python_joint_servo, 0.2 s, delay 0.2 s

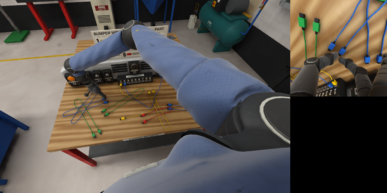R joints 83 9 -116 69 -75 -4 129, 841 -63 913, -1 -24 -97, 92 38 -10, 58, tips 0 -13 176, 15 126 155, -15 11 178. Torso joints 941. Base. Head -30 53. Camera 124 -41 1749, 52 -31 -80, -51 -86 0
arm.servo_j([1.445, 0.157, -2.018, 1.199, -1.308, -0.068, 2.251])
arm.gripper.move(0.058)
arm.move_thumb(0.000, -0.013, 0.176)
arm.move_index(0.015, 0.126, 0.155)
arm.move_middle(-0.015, 0.011, 0.178)
torso.move(0.941)
base.move(0.000, 0.000, 0.000)
head.move(-0.532, 0.918)

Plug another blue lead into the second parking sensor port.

arm.servo_j([1.449, 0.117, -2.038, 1.162, -1.297, -0.037, 2.308])
arm.move_middle(-0.015, 0.010, 0.178)
